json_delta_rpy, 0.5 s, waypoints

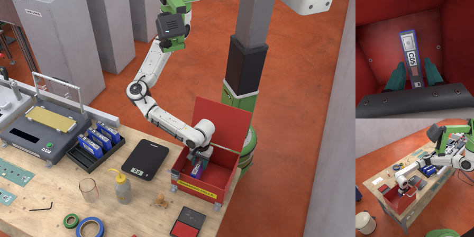R 390 489 83, 5 5 -100, 70 -72 0, 44. Camera 766 1249 1271, -23 -65 -72, -94 34 0

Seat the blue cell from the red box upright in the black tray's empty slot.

{"arm": {"position": {"x": 0.4, "y": 0.2, "z": -14.5}, "rotation": {"roll": 0.2, "pitch": 0.2, "yaw": 0.0}}}
